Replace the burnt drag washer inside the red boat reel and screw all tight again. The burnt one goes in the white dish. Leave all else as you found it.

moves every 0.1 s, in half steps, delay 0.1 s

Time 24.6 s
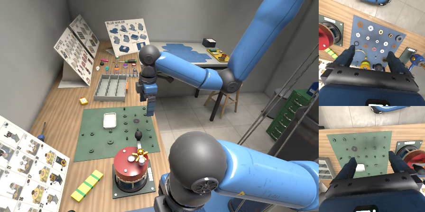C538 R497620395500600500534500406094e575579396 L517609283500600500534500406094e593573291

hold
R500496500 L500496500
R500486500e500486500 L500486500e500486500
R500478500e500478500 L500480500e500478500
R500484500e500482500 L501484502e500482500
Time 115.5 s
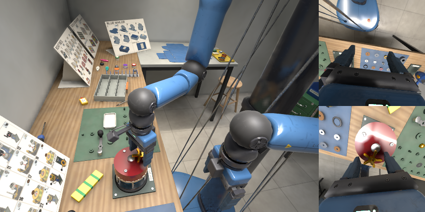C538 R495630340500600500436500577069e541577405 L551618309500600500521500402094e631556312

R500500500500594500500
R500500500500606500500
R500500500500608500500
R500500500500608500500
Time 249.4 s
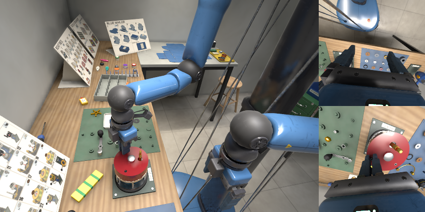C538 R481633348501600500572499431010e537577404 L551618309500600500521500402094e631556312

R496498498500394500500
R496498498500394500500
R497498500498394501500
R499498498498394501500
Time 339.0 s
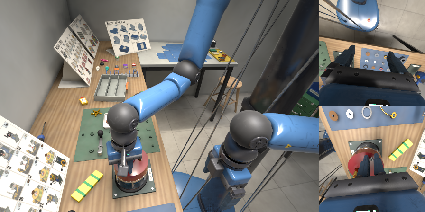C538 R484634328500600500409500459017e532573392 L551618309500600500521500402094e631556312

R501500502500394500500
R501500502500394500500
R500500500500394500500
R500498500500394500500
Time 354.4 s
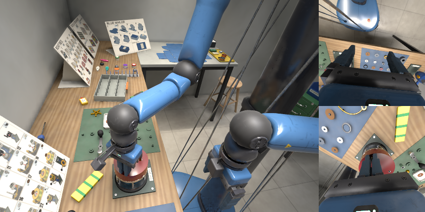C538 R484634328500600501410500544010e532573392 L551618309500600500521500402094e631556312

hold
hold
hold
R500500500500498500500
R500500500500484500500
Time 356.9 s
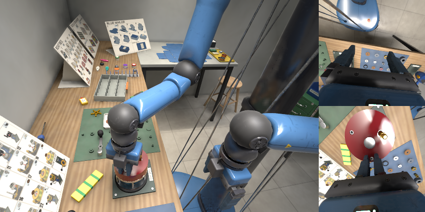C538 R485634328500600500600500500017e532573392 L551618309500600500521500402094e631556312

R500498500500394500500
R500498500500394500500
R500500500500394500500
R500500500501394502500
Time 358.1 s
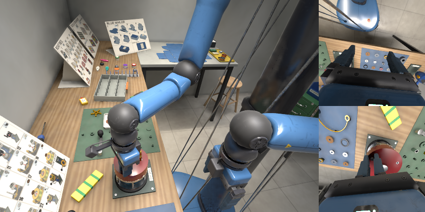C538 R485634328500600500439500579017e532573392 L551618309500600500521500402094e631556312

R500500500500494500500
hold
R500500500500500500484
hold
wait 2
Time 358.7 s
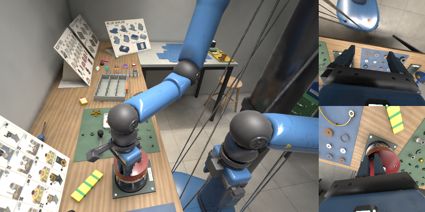C538 R485634328500600500431500572017e532573392 L551618309500600500521500402094e631556312

hold
hold
R500498500500504500500
R500498500500516500500
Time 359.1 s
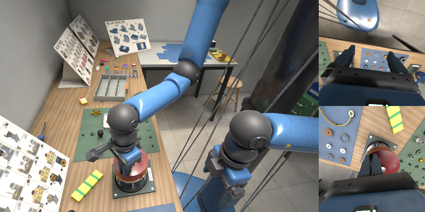C538 R484634328500600500431500572010e532573392 L551618309500600500521500402094e631556312

R500498500500534500500
R502498499500564500500
R502498499500592500500
R502498499500604500500
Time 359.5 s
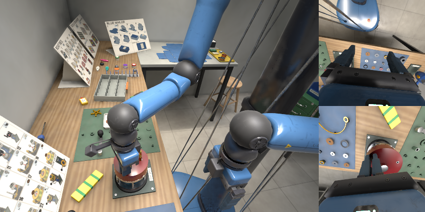C538 R484634328500600500454500589010e532573392 L551618309500600500521500402094e631556312

R502498499500606500500
R502498499500606500500
R502498499500606500500
R502498499498606501500
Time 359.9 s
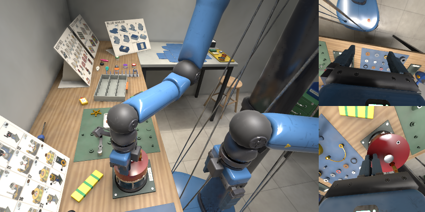C538 R484634328500600500531500595010e532573392 L551618309500600500521500402094e631556312

R500498497498606501500
R502498496500604500500
R502498496500604500500
R500498497498606501500
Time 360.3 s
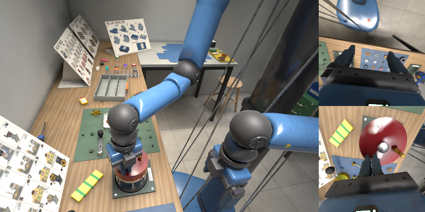C538 R485634328500600501594500534010e532573392 L551618309500600500521500402094e631556312

R499498496498606501500
R499498496498606501500
R499498496498606501500
R499498496498606501500
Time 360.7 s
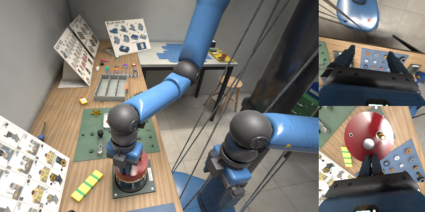C538 R485634328500600501594500465010e532573392 L551618309500600500521500402094e631556312

R498498497498606501500
R498498497498606501500
R498498497498606501500
R498498497498606501500
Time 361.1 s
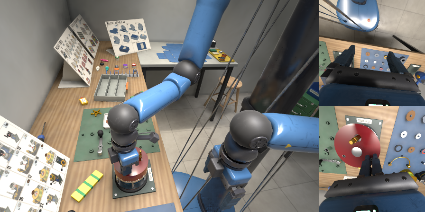C538 R485634328501600501539500408010e532573392 L551618309500600500521500402094e631556312

R498498497498606501500
R496498498500606503500
R496498498500606503500
R497498500500606503500
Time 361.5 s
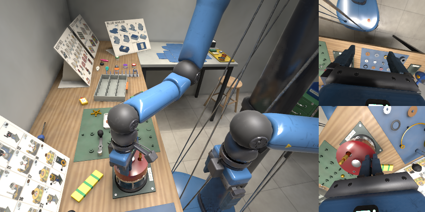C538 R485634328500600500461500408010e532573392 L551618309500600500521500402094e631556312

R497498500498606501500
R497498500500606500500
R497498500500606500500
R498498501500606500500
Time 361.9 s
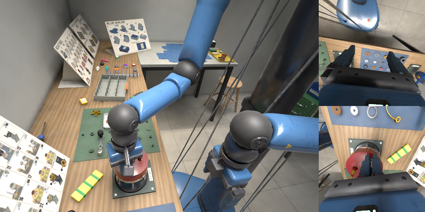C538 R485634328500600500406500465010e532573392 L551618309500600500521500402094e631556312

R498498501500602500500
R500498500501576502500
R500498500501548502500
R500498500500522500500
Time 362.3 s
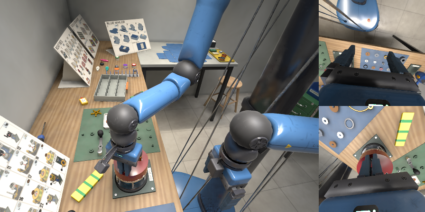C538 R485634328500600500408500539010e532573392 L551618309500600500521500402094e631556312

hold
hold
hold
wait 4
R501498502498502501515
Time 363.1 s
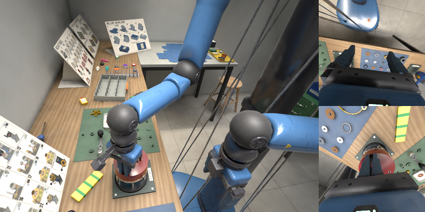C538 R484634328500600500410500544010e532573392 L551618309500600500521500402094e631556312

R501498502498502501506
R501498502500500500500
hold
R500498500
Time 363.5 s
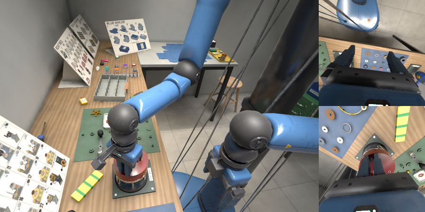C538 R485634328500600500410500544016e532573393 L551618309500600500521500402094e631556312

hold
R500500500500492500500
R500500500500476500500
R500500500500452500500
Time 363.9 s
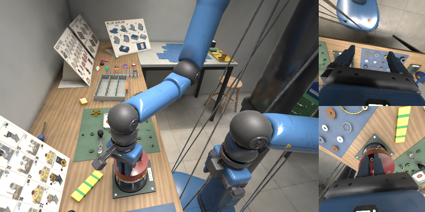C538 R485634328500600500407500537016e532573393 L551618309500600500521500402094e631556312

R500498500500422500500
R500498500500404500500
R500500500500398500500
R500500500500398500500
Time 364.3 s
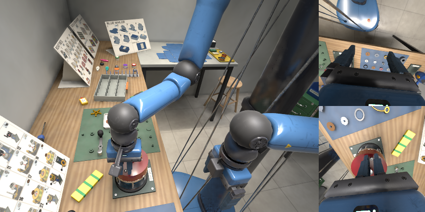C538 R485634328500600500402500480016e532573392 L551618309500600500521500402094e631556312

R500500500500398500500
R500500500500398500500
R500500500500398500500
R500500500500398500500
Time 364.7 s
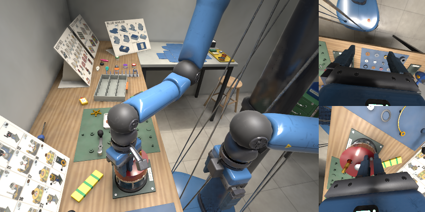C538 R485634328500600500453500412016e532573392 L551618309500600500521500402094e631556312

R500500500501398502500
R500498500501398502500
R501498502502398499500
R501500502502398499500
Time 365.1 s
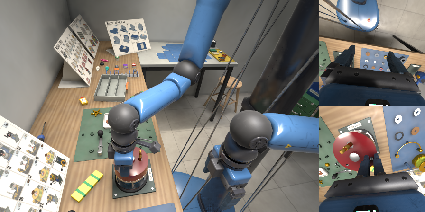C538 R485634328500600500519500402016e532573392 L551618309500600500521500402094e631556312

R500500500500398500500
R500500500500398500500
R500500500500398500500
R500500500500398500500
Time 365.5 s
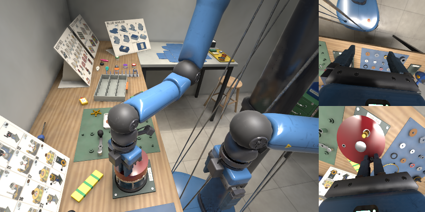C538 R485634328500600500587500451016e532573392 L551618309500600500521500402094e631556312

R500498500500396500500
R500498500500396500500
R500500500500398500500
R500500500500398500500
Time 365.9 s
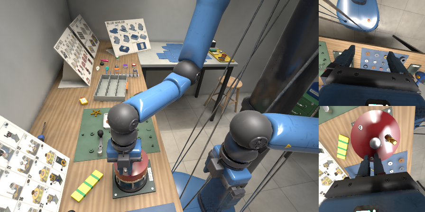C538 R485634328500600500596500528016e532573393 L551618309500600500521500402094e631556312

R500500500500398500500
R500500500501414502500
R500500500501440502500
R500498500500466500500
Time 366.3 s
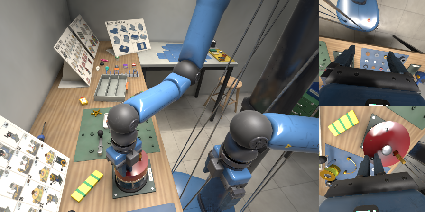C538 R485634328500600500565500576016e532573392 L551618309500600500521500402094e631556312

R500498500500486500500
hold
hold
R500500500500502500484
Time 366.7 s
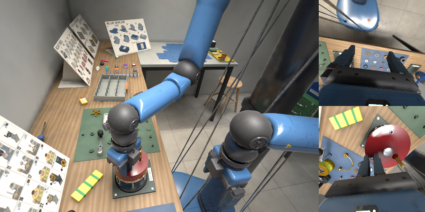C538 R485634328500600500556500583016e532573392 L551618309500600500521500402094e631556312

hold
hold
hold
hold
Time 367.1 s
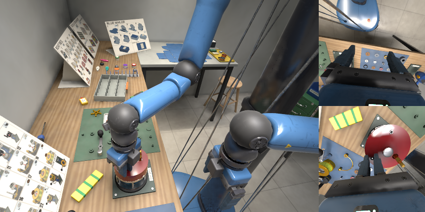C538 R485634328500600500557500582012e532573392 L551618309500600500521500402094e631556312

hold
R499500498500508500500
R499500498500522500500
R499500498500548500500
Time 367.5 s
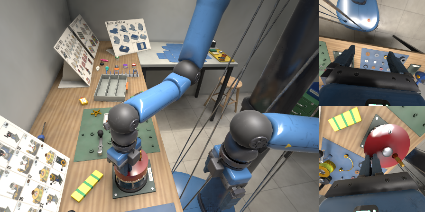C538 R485634328500600500561500580009e532573392 L551618309500600500521500402094e631556312

R499500498500578500500
R499500498498596501500
R499500498498602501500
R499500498500604500500
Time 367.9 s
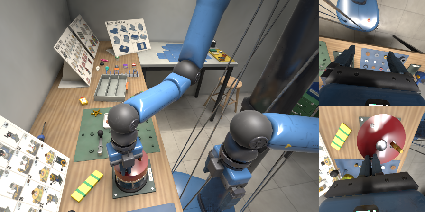C538 R485634328500600500595500532009e532573392 L551618309500600500521500402094e631556312

R500500500500602500500
R500500500498602501500
R500500500500602500500
R500500500500602500500
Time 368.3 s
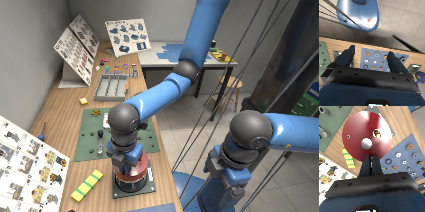C538 R485634328500600500590500455009e532573392 L551618309500600500521500402094e631556312

R502500499500602500500
R502500499498602501500
R502500499498602501500
R502500499500602500500
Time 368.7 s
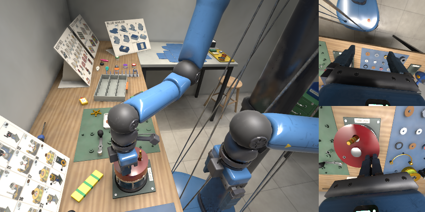C538 R485634328500600500532500405009e532573392 L551618309500600500521500402094e631556312

R502500499500602500500
R500500497498602501500
R500500497497600500500
R500500497497600500500
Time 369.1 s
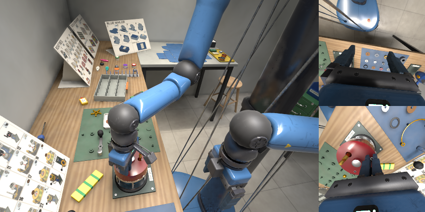C538 R485634328500600501457500410009e532573392 L551618309500600500521500402094e631556312

R500500497500602500500
R500500497500602500500
R500500497498602501500
R500500497498602501500
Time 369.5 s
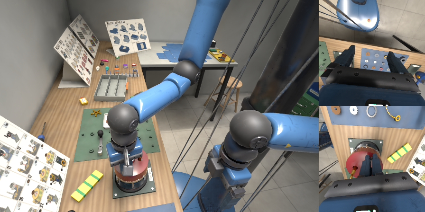C538 R485634328500600501406500466009e532573392 L551618309500600500521500402094e631556312

R500500497498602501500
R500500497498588501500
R500500497498562501500
R500500497500534500500
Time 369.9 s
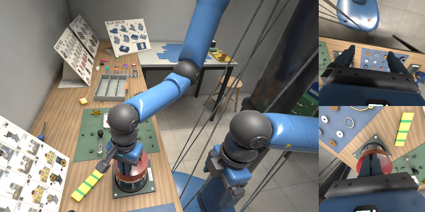C538 R485634328500600500406500534009e532573392 L551618309500600500521500402094e631556312

R500500497500514500500
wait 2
R500500497498498501514
R500500497500498500507
hold
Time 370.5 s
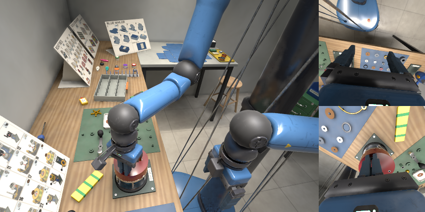C538 R485634328500600500410499544009e532573392 L551618309500600500521500402094e631556312

hold
hold
hold
R500500503
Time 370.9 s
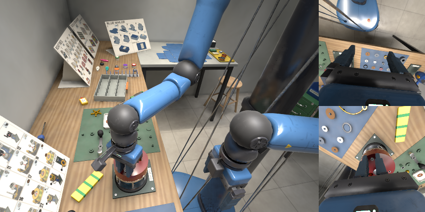C538 R485634327500600501410500543023e532573392 L551618309500600500521500402094e631556312

hold
hold
hold
hold
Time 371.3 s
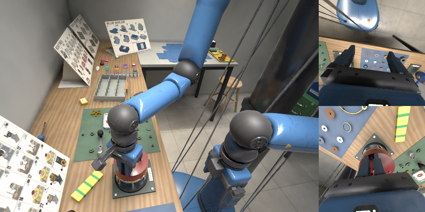C538 R485634328500600501410500543016e532573392 L551618309500600500521500402094e631556312

hold
hold
R500502500
hold
R500500500
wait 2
R500480500
R499462506500498500500
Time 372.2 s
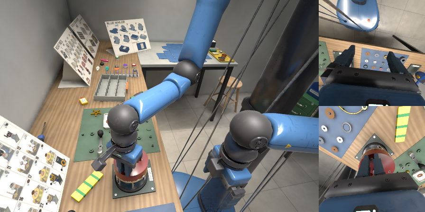C538 R485634328500600501410500543016e532573392 L551618309500600500521500402094e631556312

R496456521498492501500
R493464539500486500504
R490484559500480500500
R489508576500474500500
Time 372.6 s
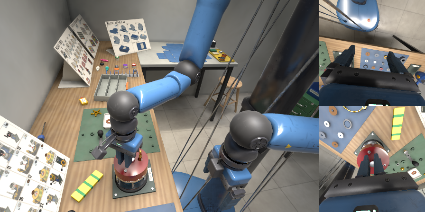C538 R484626332500600500407500538016e533574395 L551618309500600500521500402094e631556312

R485520591502468499500
R483522598502464499497
R484522599500462500500
R484522599500462500500
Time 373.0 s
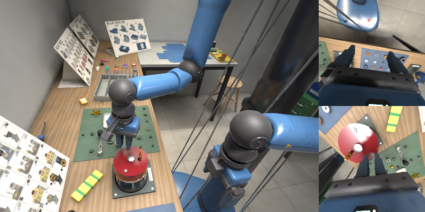C538 R480629351500600500401500515020e538577406 L551618309500600500521500402094e631556312

R483522601501464502500
R483522601501464502500
R483522601501464502500
R482522599503464500500
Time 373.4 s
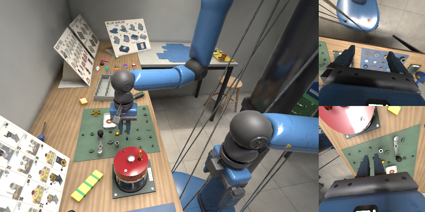C538 R477634373500600499401500487017e546578414 L551618309500600500521500402094e631556312

R482522599503462500500
R483522601502462499500
R483522601500464500500
R483522601501464502500
